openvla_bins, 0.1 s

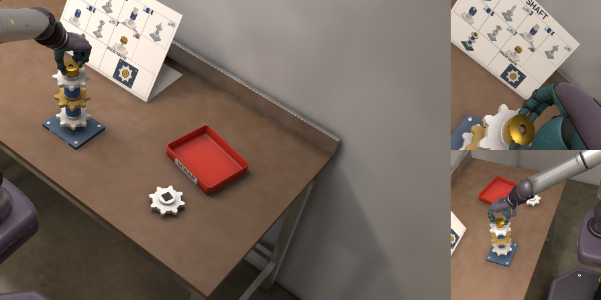R -418 -228 1609, -14 67 73, 54 -56 63, 35, tips 16 21 124, 23 72 126, 6 71 126, -10 43 56, -22 41 51. Camera 1320, 15 -67 -73

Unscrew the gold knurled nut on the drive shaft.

128 128 128 128 128 128 54 128 128 128 128 128 128 128 128 128 128 128 128 128 128 128
